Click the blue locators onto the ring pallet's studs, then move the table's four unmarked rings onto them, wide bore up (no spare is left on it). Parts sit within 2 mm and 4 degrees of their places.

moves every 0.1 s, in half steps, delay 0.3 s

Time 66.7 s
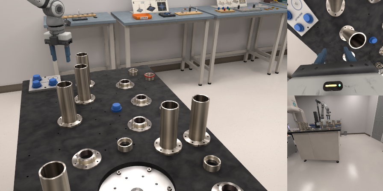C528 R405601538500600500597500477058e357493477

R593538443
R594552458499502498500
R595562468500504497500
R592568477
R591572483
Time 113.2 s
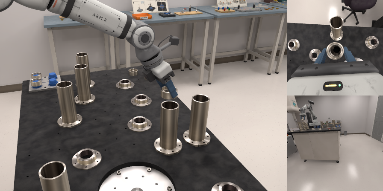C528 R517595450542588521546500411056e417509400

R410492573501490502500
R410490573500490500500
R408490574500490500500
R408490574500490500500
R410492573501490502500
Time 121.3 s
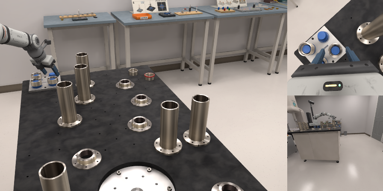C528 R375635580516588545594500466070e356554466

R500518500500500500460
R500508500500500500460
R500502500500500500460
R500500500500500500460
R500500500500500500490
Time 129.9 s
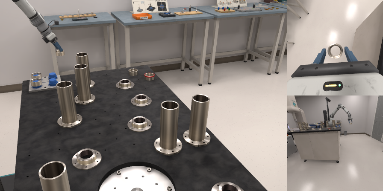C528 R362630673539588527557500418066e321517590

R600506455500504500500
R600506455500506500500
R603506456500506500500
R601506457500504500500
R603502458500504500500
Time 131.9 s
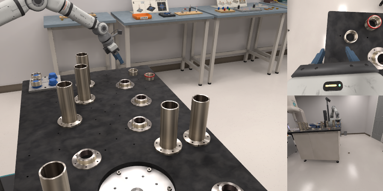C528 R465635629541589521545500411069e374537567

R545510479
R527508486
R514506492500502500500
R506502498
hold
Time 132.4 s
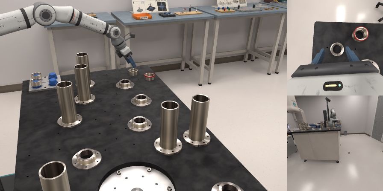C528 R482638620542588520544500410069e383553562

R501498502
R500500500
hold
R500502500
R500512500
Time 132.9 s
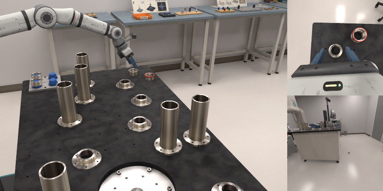C528 R483638620542588520543500410069e384556561

R498526501
R498538501
R500540500
R500534500
R500526500500500500460
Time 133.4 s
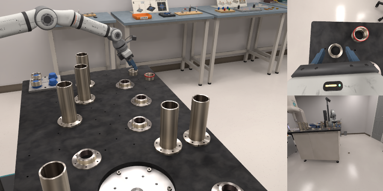C528 R483642620542588520543500410069e384557562

R500516500500500500460
R500508500500500500460
hold
hold
hold
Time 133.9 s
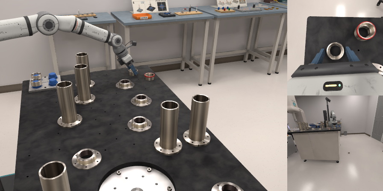C528 R483649620542588520543500410069e385563562

R500500500500500500460
R500500500500500500460
R500500500500500500490
R500500500500500500490
R500500500500500500490
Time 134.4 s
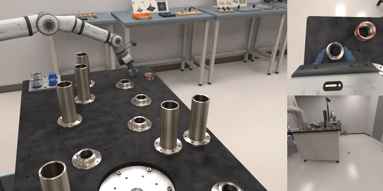C528 R483649620542588520543500410056e385564562

hold
R500496500
R497474500500502500500
R493450501502504499500
R471434505502510499500
R446440510500516500500
R429452516498518501500
R422464514498518501500
R421472510500516500500
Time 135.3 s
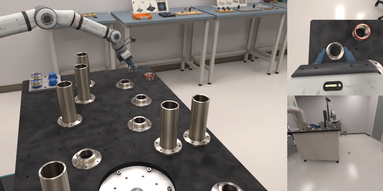C528 R481641620543588519540500408055e383554562

R420474506500516500500
R420476500500516500500
R419476496498518501500
R416474491498518501500
R415472487500518500500
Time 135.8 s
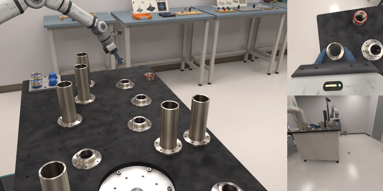C528 R461632623546588512525500403055e372533566

R409472483500520500500
R407472480498520501500
R403474475498520501500
R401480472500522500500
R397486470500522500500
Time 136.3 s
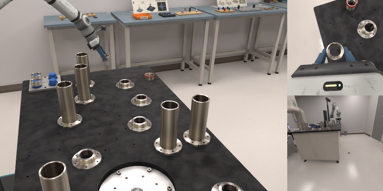C528 R440626621547588505510500400055e360516567

R394494470498522501500
R391502467498522501500
R391510467500524500500
R392518464500524500500
R393524463498524501500
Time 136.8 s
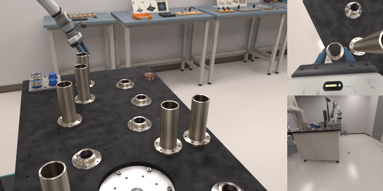C528 R414622614547588496491500400055e346503566

R396528463498522501500
R398528466498522501500
R411528469500520500500
R426528475500516500500
R448524483500512503500
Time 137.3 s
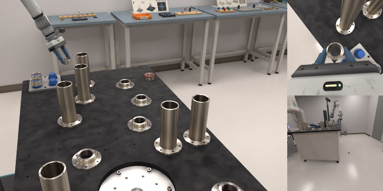C528 R387626605545588487471500404055e334498568

R466518489500508503500
R482510494
R492504496500502500500
hold
R500500500
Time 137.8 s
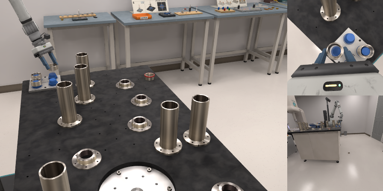C528 R370633600543588481459500409055e328499572

hold
hold
R500508500
R500518500
R500526500
R498526501
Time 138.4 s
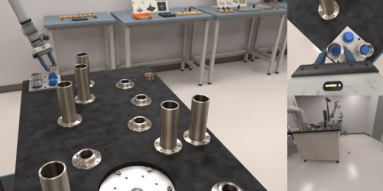C528 R369634599542588480458500409055e327499572

R499524498
R499522498
R500518500
R500516500
R500510500
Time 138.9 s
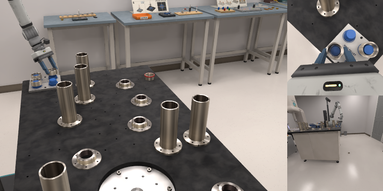C528 R369640599542588480459500409055e329503576

R500506500500500500514
hold
hold
hold
hold
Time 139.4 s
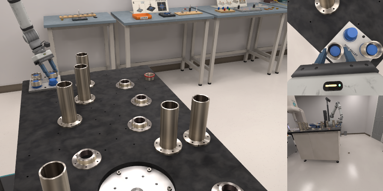C528 R369643599542588481459500409055e330506578

hold
R500478500
R502454499
R502430493
R504418486
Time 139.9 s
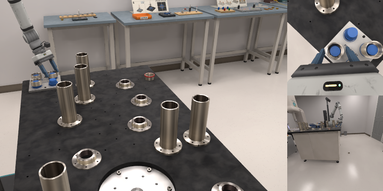C528 R369644599542588480459500409069e330506578

R505412481
R501414476
R491428476
R482444481
R478474489
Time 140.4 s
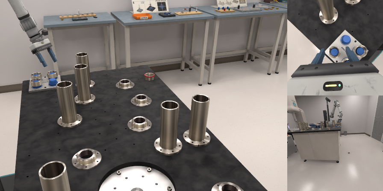C528 R370624596542589481459500409069e326494566

R482498494
R489508496
hold
hold
hold
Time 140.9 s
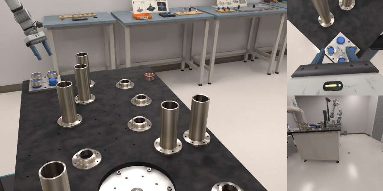C528 R365616593542588481459500409069e321486557

hold
B502500500
B504500500
R500500503 B508500501
B511500501
B515500502
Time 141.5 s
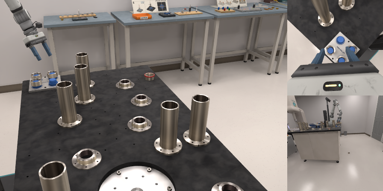C528 R365616593542588480459500409069e321486558

B518500502
B521500503
B524500504
B528500505
B531500506
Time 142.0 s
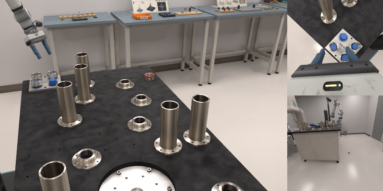C528 R363616600542588480459500409069e319486564

B534500506
B537501507
B539501507
B541501506
B544501504
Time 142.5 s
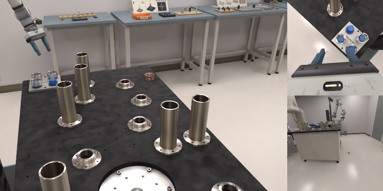C528 R357616615542588481459500409069e314486577

B547501504
B549501504
B550501504
B552501503
B554501503
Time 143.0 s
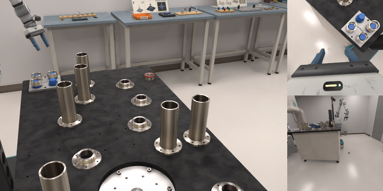C528 R348616637543588482461500408069e305486598

B555501503
B556501503
B557501503
B558502502
B558502502
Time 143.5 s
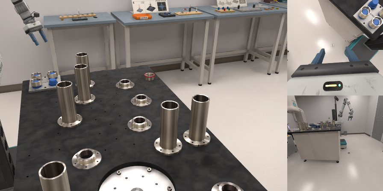C528 R337616663543588482463500407069e295486624

B559501502
B559501501
B559501502
B558502502
B558502502
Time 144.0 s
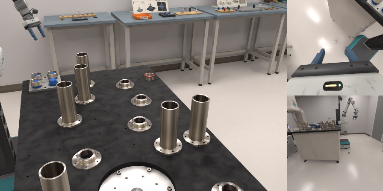C528 R325616692543588483464500407069e283486651

B557502500
B557502500
B556501499
B554501499
B553501499
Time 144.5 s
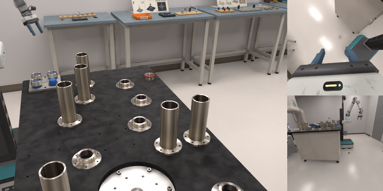C528 R311616721544588484466500406069e271486679

B551501499
B550501499
B547501499
B545502499
B543502499
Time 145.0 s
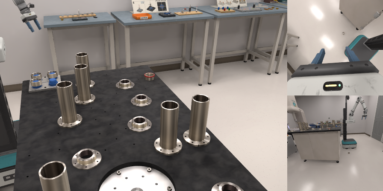C528 R299616746544588484467500405069e259486705

B541502497
B538502496
B535502496
B532502495
B530502495
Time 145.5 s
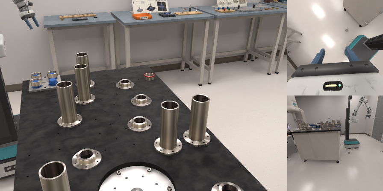C528 R288616768544588485469500405069e249486726

B527502495
B523502494
B520502494
B517502495
B514502495
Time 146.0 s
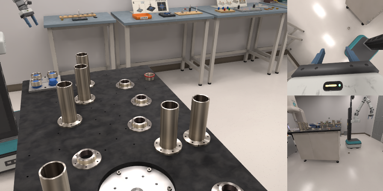C528 R281616782544588485470500405069e242486741

B510502495
B506502496
B503502495
B500502490
B496502479
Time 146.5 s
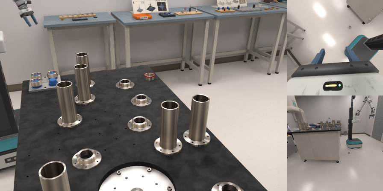C528 R278616788544588486470500405069e239486748

B493502466
R503500497 B490501452
B488501437
B485501422
R500498497502502499500 B485500412
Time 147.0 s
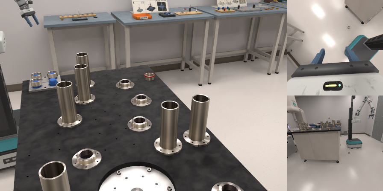C528 R283616784544588484465500406069e241486747

R502500499 B484500402
B483500391
B482500385
B484498386
B487496389
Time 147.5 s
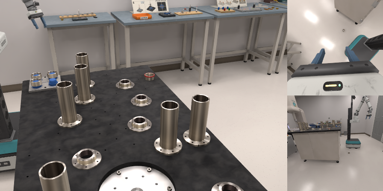C528 R305616763540588475446500416069e254486736

B486499393
B485500403
B489496420
B491495432
B492497448
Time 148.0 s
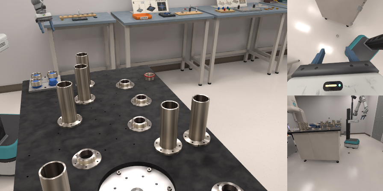C528 R325616731531588465425500434069e270486719

R492494496 B496496465
R501500504
R502504506498498501500
R496498501
hold
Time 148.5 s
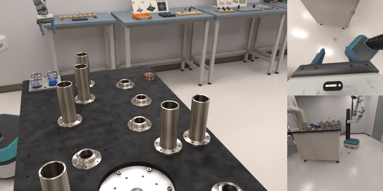C528 R333616715527588461417500444069e277486709

hold
hold
hold
B500500500
R500504500
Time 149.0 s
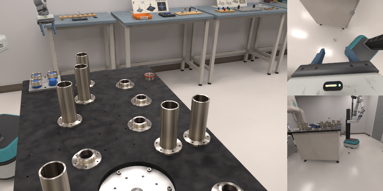C528 R333616714526588461417500444069e277486708

R499510498e500512500
R500520500e499520498
R501526502e499528498
R500530500e499532498
R500538500e499538498
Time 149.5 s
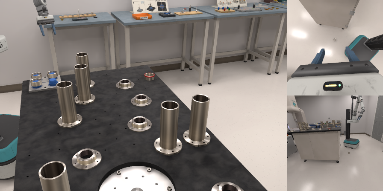C528 R333618714526588461417500444069e277487707

R500544500e500544500
R500550500e504548502
R500556500e507550505
R500554500e505548503
R500546500e500544500
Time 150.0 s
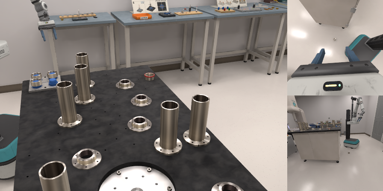C528 R333627714526588461417500444069e277496708

R500542500e499544498
R500544500e499544498
R500544500e500544500
R500544500e500544500
R500546500e501544502
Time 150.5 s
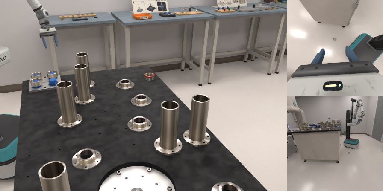C528 R333640714526588461417500444069e278508708

R500544500e500544500
R500542500e499542498
R499542498e499544498
R500544500e499544498
R500546500e500546500
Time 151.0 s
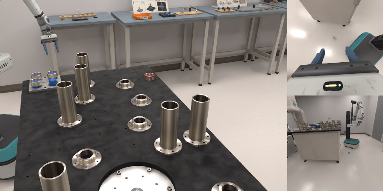C528 R333652714526588461417500444069e278520709

R500544500e500544500
R500542500e500544500
R500542500e499542498
R500546500e500546500
R500546500e500546500
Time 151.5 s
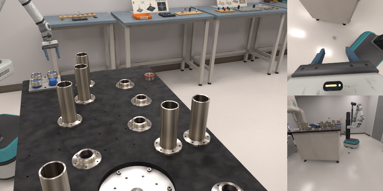C528 R333663714526588461417500444069e278531708

R500546500e500546500
R500544500e499544498
R500546500e500546500
R500544500e499544498
R500544500e500544500
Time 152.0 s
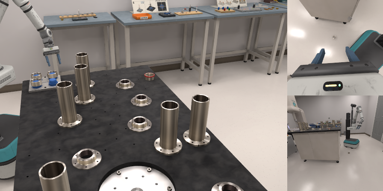C528 R333675714526588461417500444069e278543708

R500542500e499542498
R500544500e500544500
R500544500e500544500
R500544500e500544500
R500542500e499544498
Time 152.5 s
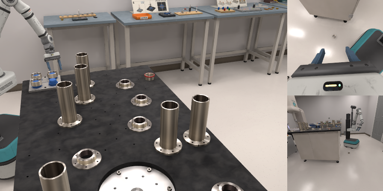C528 R333686714526588461417500444069e278554708

R500544500e499544498
R500544500e500544500
R500544500e500544500
R500544500e500544500
R500544500e500544500
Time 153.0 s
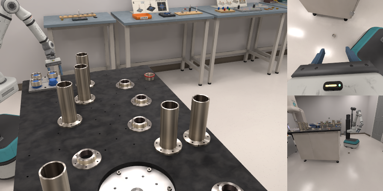C528 R333697714526588461417500444069e278566708

R500544500e500544500
R500542500e499544498
R499538498e495542497
R500532500e492538493
R500526500e495530497
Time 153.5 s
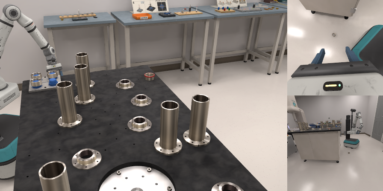C528 R333709714526588461417500444069e278577708

R500520500e499522498
R500512500e501512502
R500508500
R500502500
hold
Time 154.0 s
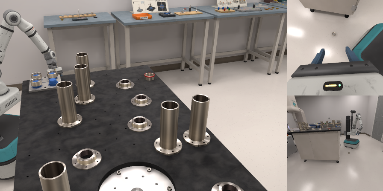C528 R333716714526588461417500444069e277586708

hold
R508524488503506500500
R517548476505514503500
R525572464507522505500
R529584459508528504500
R533594455511530504500
